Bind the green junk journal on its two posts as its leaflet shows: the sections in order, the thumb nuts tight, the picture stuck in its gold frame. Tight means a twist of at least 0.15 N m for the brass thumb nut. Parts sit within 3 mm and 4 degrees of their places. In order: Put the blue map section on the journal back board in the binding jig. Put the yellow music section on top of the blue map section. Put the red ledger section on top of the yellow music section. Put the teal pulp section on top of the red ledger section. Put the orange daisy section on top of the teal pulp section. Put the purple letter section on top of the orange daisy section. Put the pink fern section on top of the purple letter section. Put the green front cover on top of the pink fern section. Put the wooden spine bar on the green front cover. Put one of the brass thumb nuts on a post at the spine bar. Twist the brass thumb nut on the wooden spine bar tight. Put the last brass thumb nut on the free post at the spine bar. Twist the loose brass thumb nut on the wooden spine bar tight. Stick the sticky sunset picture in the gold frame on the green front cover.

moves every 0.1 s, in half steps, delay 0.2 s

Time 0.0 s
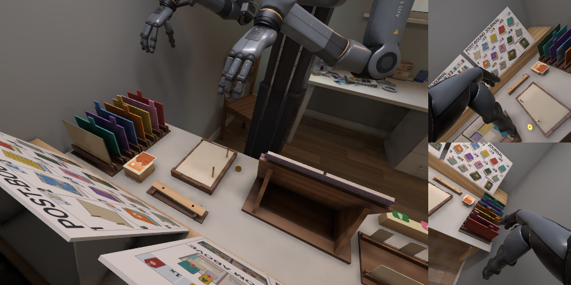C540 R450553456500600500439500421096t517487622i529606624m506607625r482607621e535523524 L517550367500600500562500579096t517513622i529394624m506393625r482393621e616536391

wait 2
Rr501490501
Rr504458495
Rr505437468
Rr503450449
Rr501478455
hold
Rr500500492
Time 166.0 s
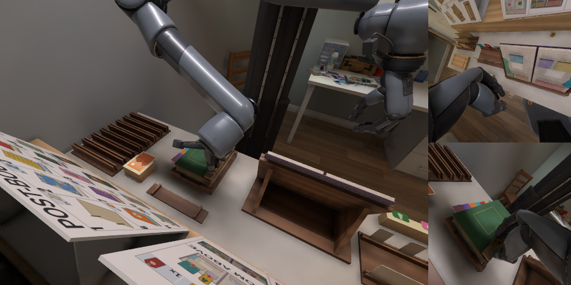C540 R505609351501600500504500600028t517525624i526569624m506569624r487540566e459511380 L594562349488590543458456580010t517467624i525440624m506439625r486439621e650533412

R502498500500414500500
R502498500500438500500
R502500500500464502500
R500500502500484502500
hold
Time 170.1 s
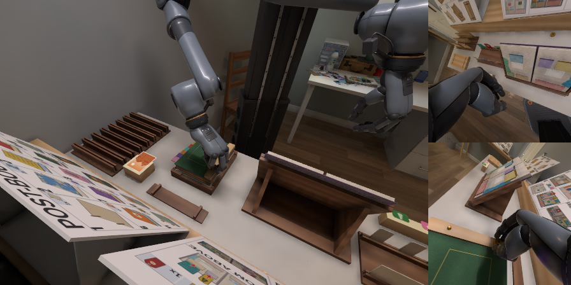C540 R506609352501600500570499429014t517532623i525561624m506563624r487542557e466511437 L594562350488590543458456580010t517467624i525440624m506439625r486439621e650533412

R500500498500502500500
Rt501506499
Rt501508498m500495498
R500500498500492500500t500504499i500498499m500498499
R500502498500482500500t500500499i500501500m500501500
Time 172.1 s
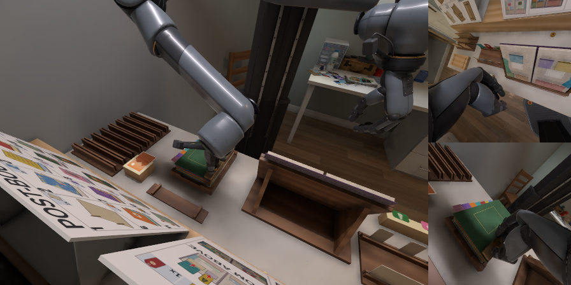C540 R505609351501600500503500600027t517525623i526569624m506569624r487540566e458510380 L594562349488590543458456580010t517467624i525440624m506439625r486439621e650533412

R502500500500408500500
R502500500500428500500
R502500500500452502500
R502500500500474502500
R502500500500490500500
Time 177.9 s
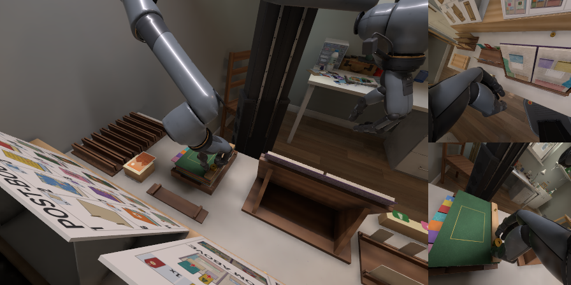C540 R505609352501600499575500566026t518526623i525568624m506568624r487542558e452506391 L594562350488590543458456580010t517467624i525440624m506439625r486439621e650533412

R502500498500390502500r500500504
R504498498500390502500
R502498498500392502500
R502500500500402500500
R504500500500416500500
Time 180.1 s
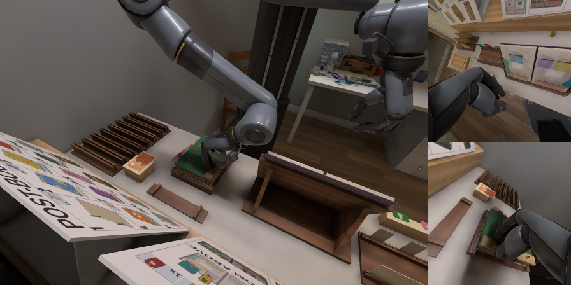C540 R505609350501600500423500564016t517529623i525559624m506563624r487540566e463510369 L594562350488590543458456580010t517467624i525440624m506439625r486439621e650533412

R498500502500528500500m500497499r500500497
R498500502500544500500r500500497
R498500502500562500500r500500497
R498502502500574500500
R500502502502586500500r500501498
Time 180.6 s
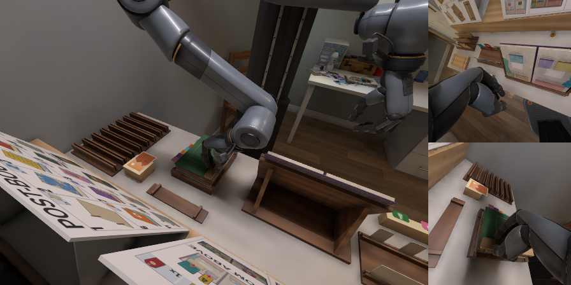C540 R505609351501600500439500579015t517530623i525559624m506563624r487540561e463510371 L594562350488590543458456580010t517467624i525440624m506439625r486439621e650533412

R500500502502592500500t502508498i500497499m500496498r500501498
R500500502500596500500t502509498i500496499
R500500502500596500500r500501499
R500500502500596498500r500501499
R502500502500596498500r500501499
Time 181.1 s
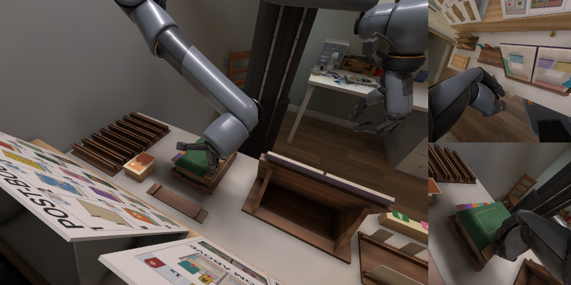C540 R505609351500600500516500599014t517531623i525559624m506563624r487541558e458509379 L594562349488590543458456580010t517467624i525440624m506439625r486439621e650533412

R502500502500594500500r500501499
R500500500500594500500
R500500500498596500500
R500500500498596500500
R500500500498596500500
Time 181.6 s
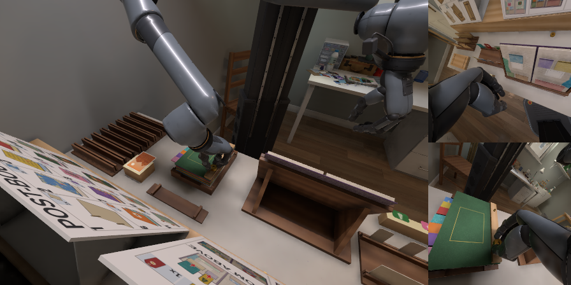C540 R505609352500600501587499548014t517531623i525559624m506563624r486543556e451505395 L594562350488590543458456580010t517467624i525440624m506439625r486439621e650533412

R500502498498594500500
R500502498498588500500e518508593
R502500498498580500500e548532615
R500500498498566500500e568544616
R498502498498552502500e577542597
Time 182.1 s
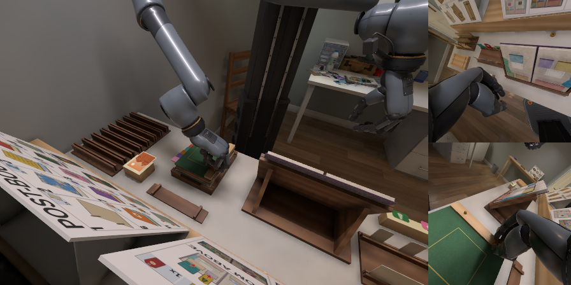C540 R506609352500600501595500470014t518532623i525560624m506563624r486543556e450502416 L594562350488590543458456580010t517467624i525440624m506439625r486439621e650533412

R498502498498536502500t500505499m500496499
R498502498498522502500t500504499
Rt500505499
Rt500507498 L496500498
R496502500500500500500i500495498m500496498
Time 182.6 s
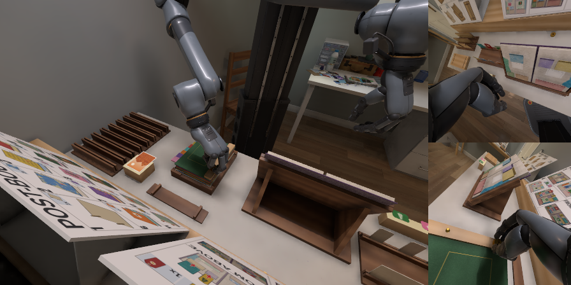C540 R506609352501600500568500426014t518531623i525560624m506563624r486543556e466511437 L595562350488590543458456580010t517467624i525440624m506439625r486439621e650533412

hold
R498502498500498502500t500505499i500496499m500497499
R498502498498488502500t500502500i500498500m500499500
R498502500498472500500t500499500i500501500m500501500
R500504498500448500500t500499500i500501500m500501500
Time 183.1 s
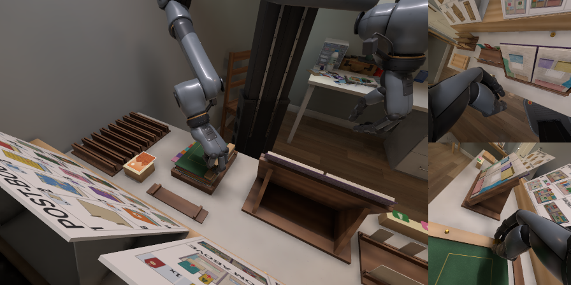C540 R506609352500600500567500426013t517532623i525560624m506563624r486543556e467511438 L594562350488590543458456580010t517467624i525440624m506439625r486439621e650533412

R500504500502426500500t500498500i500502500m500502500e404442360 L498500498
R494502498502410500500t500498500i500503500m500503500e427446351
R492498499502400500500t499495500i501507500m500505500r500499502e465472374
R496496500502394500500i501507500r500499505e493498400
R500496504502390498500r500499505
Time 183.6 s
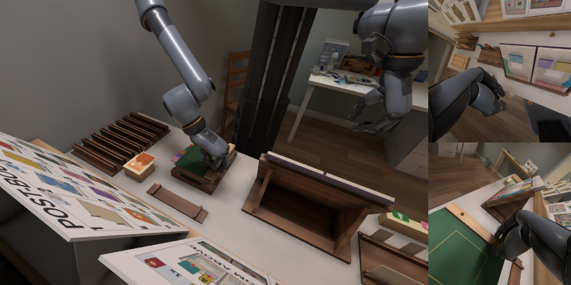C540 R506609352500600499595500469019t518529624i525563625m506565624r486543556e449501412 L594562350488590543458456580010t517467624i525440624m506439625r486439621e650533412

R500496502502388498500i500501500r500499505
R500498500502388500500r500499505
R498500498502388500500r500499505
R498500498502390500500
R500498498500390500500
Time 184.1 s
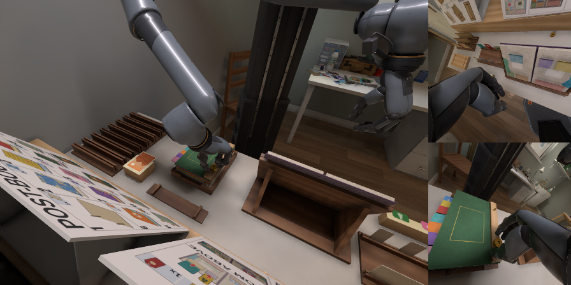C540 R505609352500600499577500564029t517524624i526570625m506569624r487541563e451504389 L594562350488590543458456580010t517467624i525440624m506439625r486439621e650533412

R500498500500388502500
R500498500500388502500
R502498500500390502500
R502498500502400502500
R500498500502414502500
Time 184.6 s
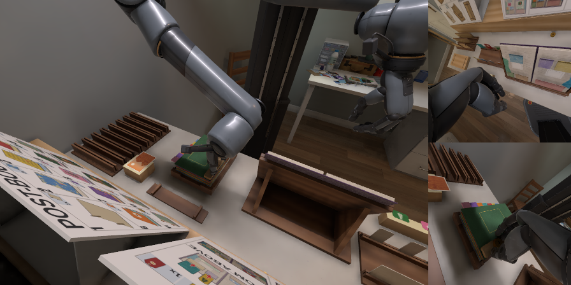C540 R505609351501600499485501599029t517524624i526569625m506569624r487540567e460509374 L594562350488590543458456580010t517467624i525440624m506439625r486439621e650533412

R500500500500436500500
R500500500500460500500
R498500500500480502500
hold
hold
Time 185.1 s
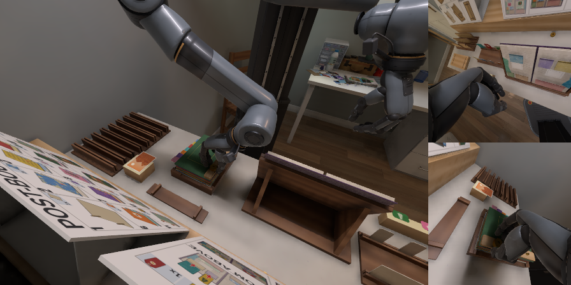C540 R505609350501600500425500567029t517524624i526569625m506569624r487540567e463509368 L594562350488590543458456580010t517467624i525440624m506439625r486439621e650533412

Rt500503500i500498500m500499500
Rt500505500i500495500m500493500
Rt500505500m500491500
Rt500504500i500495500m500496500
Rt500504500i500495500m500496500
Rt500502499i500499499m500499499
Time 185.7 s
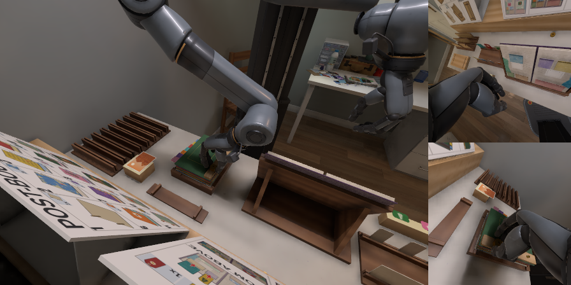C540 R505609350500600500424500564020t517528624i525565625m506563624r487540567e464509368 L594562350488590543458456580010t517467624i525440624m506439625r486439621e650533412

Rt500506498i500499499m500497499r500500498
Rt501510497i500498499m500495498r500500497
hold
R500498502500506500500i500497500r500500497
R498498502500514500500m500494498r500500497
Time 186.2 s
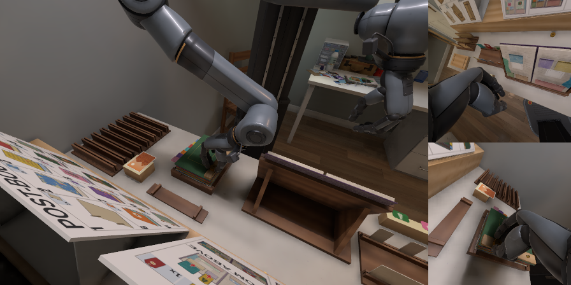C540 R505609350500600500424500564015t517530623i525561624m506562624r487541565e464509368 L594562349488590543458456580010t517467624i525440624m506439625r486439621e650533412

R498500502500528500500i500498499r500500497
R498500502500542500500t501510498i500498499m500493498r500500497
R498500502500560500500
R500500502500574498500m500494498r500501497
R500500502500584498500
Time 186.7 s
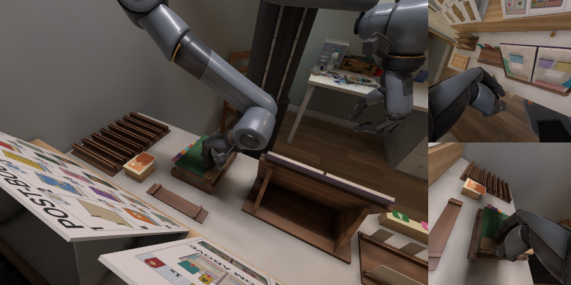C540 R505609351500600500443500582014t517530623i525560624m506562625r487541560e463509369 L594562349488590543458456580010t517467624i525440624m506439625r486439621e650533412

R498500502502592500500
R500500502502596500500t500510497r500501499
R500500502500596500500
R500500502500594500500
R500500502500596498500
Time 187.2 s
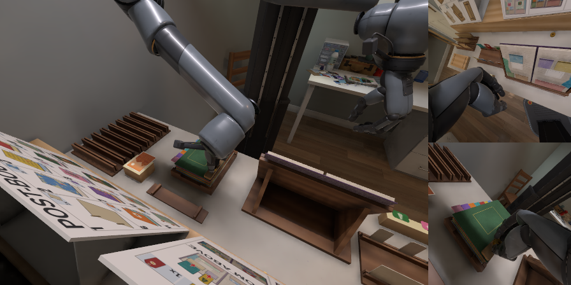C540 R505609351500600500523500597014t517531623i525560624m506562625r487542557e458508377 L594562349488590543458456580010t517467624i525440624m506439625r486439621e650533412

R500500502498596498500
R500500502498596500500
R502500500500596500500
R502500500500596500500t501508498m500492497
R500500500498594500500
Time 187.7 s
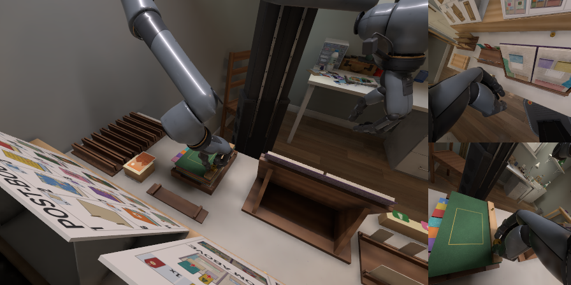C540 R505609352500600500587500550014t517532623i525560624m506563625r486542557e450503393 L594562350488590543458456580010t517467624i525440624m506439625r486439621e650533412

R500500500498594500500
R500500500498590500500
R502500500498582500500e540532616
R502500500496568500500
R500500500496554500500
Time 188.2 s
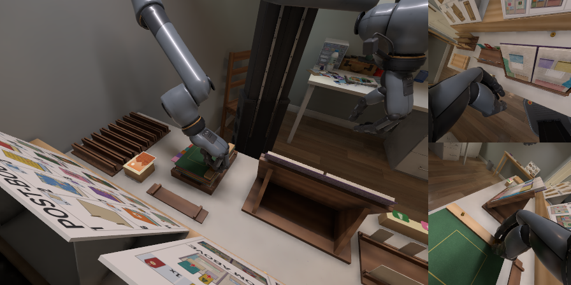C540 R506609352500600501590500457013t518532623i525561624m506563625r486542557e448500412 L594562349488589543458456579010t517467624i525440624m506439625r486439621e650533412

R500502500498536502500
R498502498500522502500
R498502498500512502500
hold
hold
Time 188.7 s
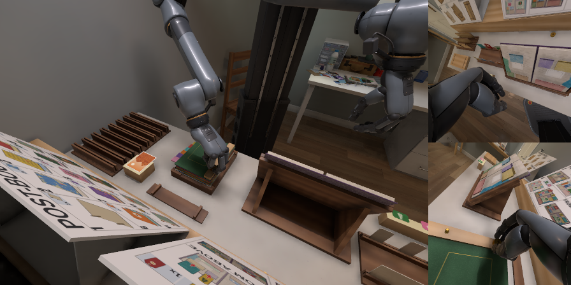C540 R506609351501600500567500426013t518532623i525560624m506562625r486542557e463509436 L595562350488590543458456580010t517467624i525440624m506439625r486439621e650534411

hold
R500502500498488500500t499506498m500494497
R500500500498472500500t500502500i500499500m500497499
R502502500500448500500t500499500i500501500m500501500
R502502500500428500500t500499500m500502500e407436352
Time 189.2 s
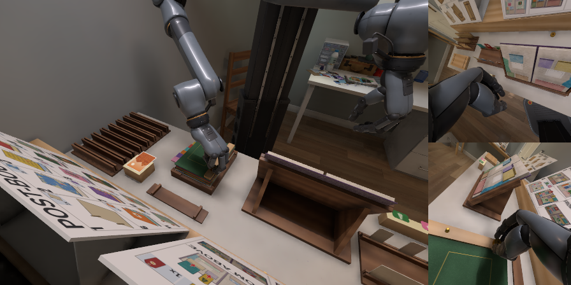C540 R506609352500600499571499430013t518532623i525561624m506562625r486542557e463509436 L594562350488590543458456580010t517467624i525440624m506439625r486439621e650534411

R494502500502416500500t500499499i500503500m500503500e433440346
R492500499502410502500t500499500i500503500m500503500e469466374
R496496498500404500500t499495500i501506500m500506500r500500501
R500496500502396498500i501506500r500499505
R500498502502390498500i501506501m500503500r500499505
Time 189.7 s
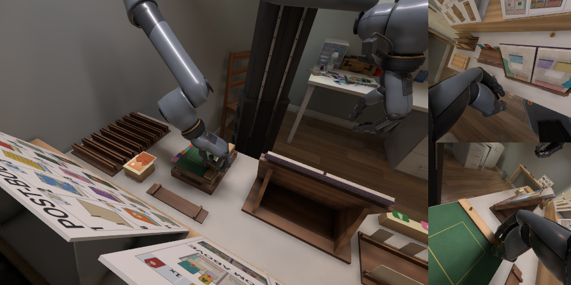C540 R505609352499600499600501493020t518529623i525564624m506566625r486542557e446497404 L594562349488590543458456580010t517467624i525440624m506439625r486439621e650533412

R500500502502390500500i500502501r500499505
R498500498502390500500r500499505
R500500496502388500500m500499500r500499504
R500498498500388502500
R500498498500390502500r500500501
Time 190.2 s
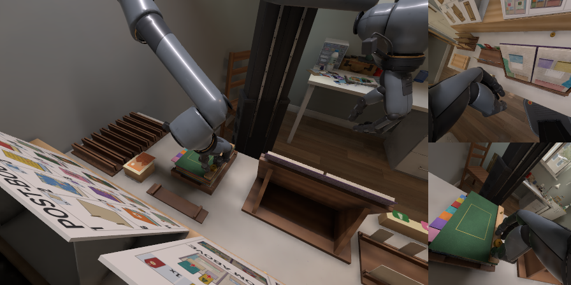C540 R505609352501600499559500581029t517525623i526570625m506570625r487540565e452503385 L594562350488590543458456580010t517467624i525440624m506439625r486439621e650533412

R500498498500390502500r500500501
R500500498500390502500
R502500498500396500500
R502498498500408500500
R500498498500430502500
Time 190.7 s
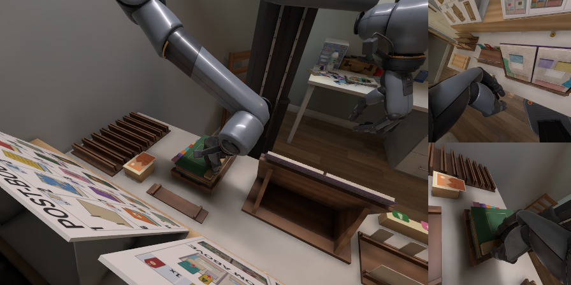C540 R505609351501600500462500593028t517525623i526569625m506569625r487540567e460508371 L594562350488590543458456580010t517467624i525440624m506439625r486439621e650533412

R502500500500454502500
R502500500500474500500
R500500502500490500500
hold
hold
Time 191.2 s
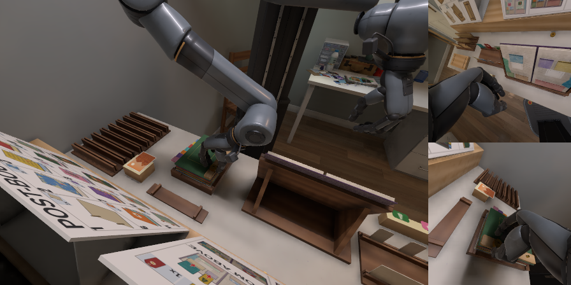C540 R505609351501600501424500564028t517525623i526569625m506569625r487540567e463508367 L594562350488590543458456580010t517467624i525440624m506439625r486439621e650533412

Ri500499500m500499500
Rt500504500i499494500m500494500
hold
Rt499504500i499494500m500494500
Rt499501500i500495500m500495500
Rt500503499i500498499m500498499r500500499
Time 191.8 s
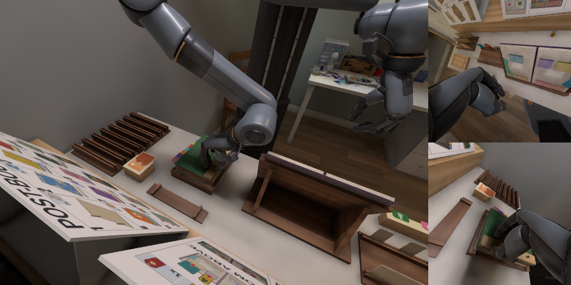C540 R505609351500600500424500565020t517527624i525564625m506564625r487540567e463508367 L594562350488590543458456580010t517467624i525440624m506439625r486439621e650533412

Rt501506498i500498499m500498498r500500497
hold
Rt500507499i500498500m500496499r500500497
R500498500500504500500r500500497
R500498500500510500500i500498499m500496499r500500497
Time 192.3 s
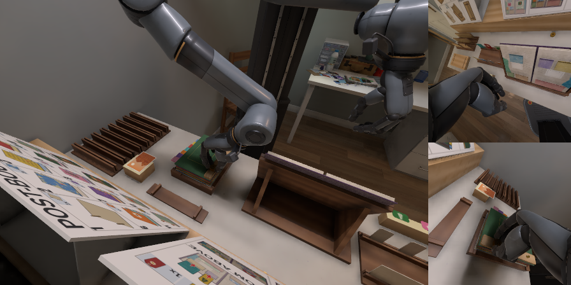C540 R505609351500600500424500565015t517529623i525560624m506561624r487540564e463508367 L594562349488590543458456580010t517467624i525440624m506439625r486439621e650533412

R500500500500524500500t500508498i500497499m500495498r500500497
R500500502500538500500i500497499m500494498r500500497
R500500502500554500500t501508498
R500500502500568500500i500497499r500501498
R500500502500582500500t501509498
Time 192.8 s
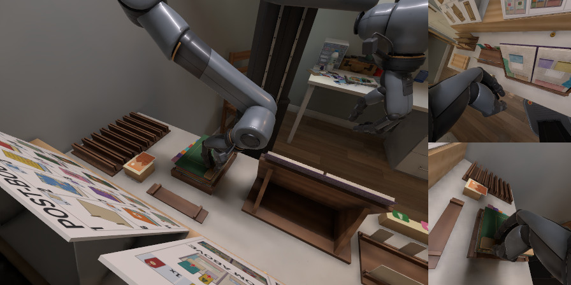C540 R505609351500600500440500580014t516530623i525559624m506561625r487540559e463508368 L594562350488590543458456580010t517467624i525440624m506439625r486439621e650533412

R500500502500590500500i500496499m500493497r500501499
R500500502500594498500r500501499
R500500502500596498500t501510497r500501499
R500500502500596498500r500501499
R500500502500596500500
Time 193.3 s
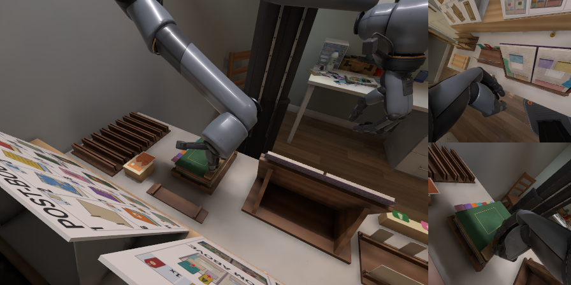C540 R505609351500600500508500600014t517530623i525559624m506561625r487542557e458507375 L594562350488590543458456580010t517467624i525440624m506439625r486439621e650533412

R502500500500596500500
R502500500500594498500e472474554
R500500500500594498500
R500500500500596500500
R500500500498596500500
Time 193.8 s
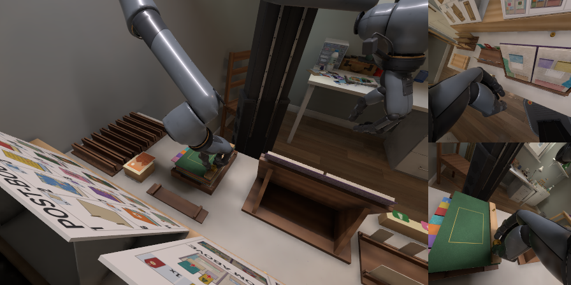C540 R506609352500600500588500547013t517531623i525559624m506561625r486543557e450502389 L594562350488590543458456580010t517467624i525440624m506439625r486439621e650533412

R500502500498596500500
R500502500498590500500e506504590
R502502500498584500500t501507498e535536626
R502502500498572500500t500504499i500497499m500494498e562554638
R500502500498558500500i500498499m500495498r500500502
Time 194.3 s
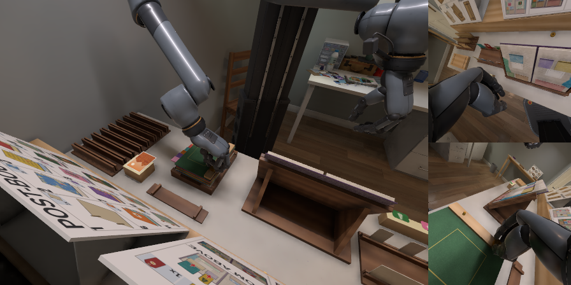C540 R506609352500600501592500461012t517532623i525559624m506561625r486543557e447498408 L594562350488590543458456580010t517467624i525440624m506439625r486439621e650533412

R498502502498542502500
R498502502498526504500i500499500r500499503
R498504502498514502500t501504500
R496504502
R496504502500500502500
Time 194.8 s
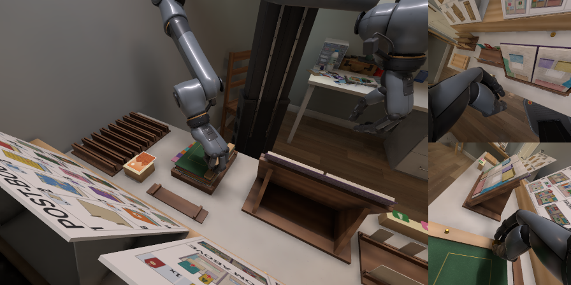C540 R507608351501600500568499426012t517532623i525558624m506561625r487542559e463509435 L595562350488590543458456580010t517467624i525440624m506439625r486439621e650533412

hold
Ri500498499
R500504502500492500500t500501500i500499500m500498500
R500504502500480500500t500499500i500500501m500501500
R502504502500458500500t500499500i500501500
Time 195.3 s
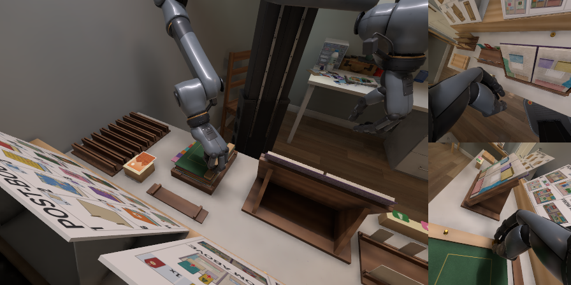C540 R506608351501600499567499426011t517532623i525559624m506561625r487542560e464509437 L594562350488590543458456580010t517467624i525440624m506439625r486439621e650533412

R502504502500434500500t500498500i500502500m500502500e408440360
R496504500502420502500t500498500i500503500m500503500e420432333
R492504499502416502500t500497500i500504500m500504500e456448353
R492500499500414502500t499494500i501507500m500507500r500499503
R498496502500404500500t499496500i501507500r500499505
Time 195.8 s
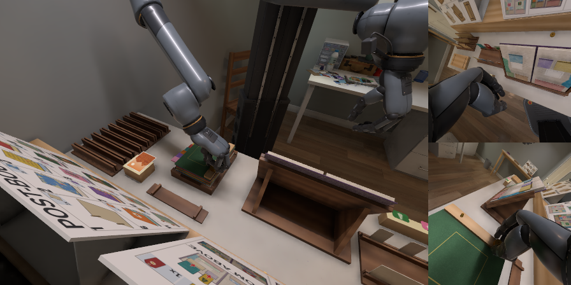C540 R506609352500600499595500468018t518529624i525562625m506564625r487542560e447498411 L594562350488590543458456580010t517467624i525440624m506439625r486439621e650533412

R500496504502394498500i501506500m500503500r500499505
R500498502502388498500i500502500
R498500498502388500500r500500502
R498500496502388502500
R500500496500388502500
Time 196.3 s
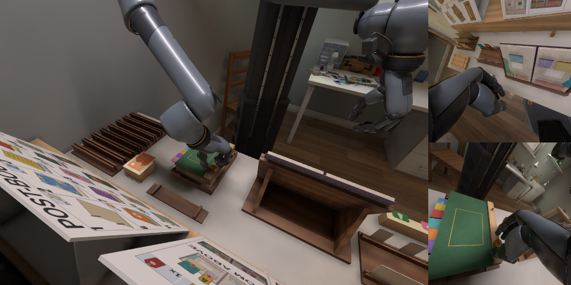C540 R505609352501600499582500557029t517524624i526570625m506570625r487540565e449500389 L594562350488590543458456580010t517467624i525440624m506439625r486439621e650533412

R500500498500388502500
R500498498500388502500
R500498498500388502500
R500498498500390502500
R500498498500400500500
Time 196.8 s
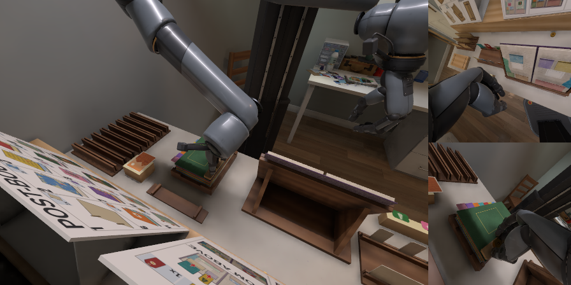C540 R505609351501600500504500600029t516524624i526569625m506570625r487540566e458506373 L594562349488590543458456580010t517467624i525440624m506439625r486439621e650533412

R502500498500414500500
R500500498500438502500
R500500500500462502500
R502500500500482500500
R500500500500494500500
